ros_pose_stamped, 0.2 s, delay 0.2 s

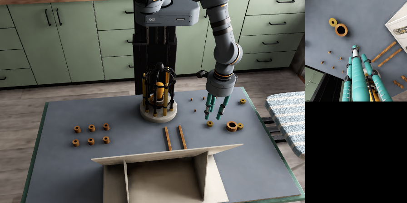R 538 214 82, -1 -1 -100, 100 -4 -1, 39. Base. Camera 1279 -61 863, -72 3 -69, 3 100 1
pose: {position: {x: 0.5379, y: 0.2142, z: 0.0824}, orientation: {x: 0.719, y: 0.694, z: -0.006, w: 0.002}}
gripper: {position: 0.0391}
base: {forward: 0.0000, left: 0.0000, turn_left: 0.000}

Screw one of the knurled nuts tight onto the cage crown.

pose: {position: {x: 0.5378, y: 0.2145, z: 0.0525}, orientation: {x: 0.720, y: 0.694, z: 0.001, w: 0.001}}
base: {forward: 0.0000, left: -0.0001, turn_left: 0.000}
